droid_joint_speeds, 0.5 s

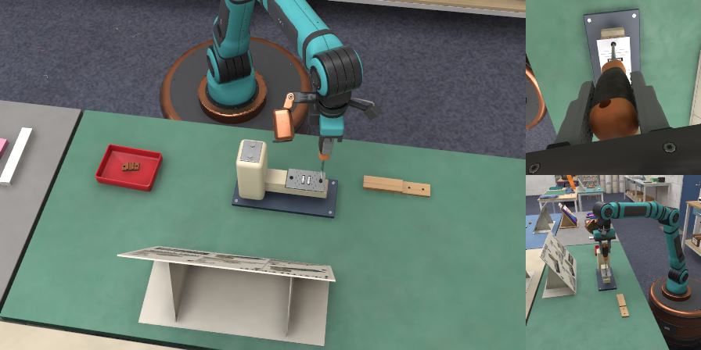R joints -29 17 64 -1 99 112, 724 364 239, 1 -1 -100, 99 12 1, 33. Camera 1518 351 1295, -54 -9 -83, -14 99 -2

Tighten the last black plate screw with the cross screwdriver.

[0.01, 0.00, 0.00, 0.01, 0.00, 0.68, 0.99]
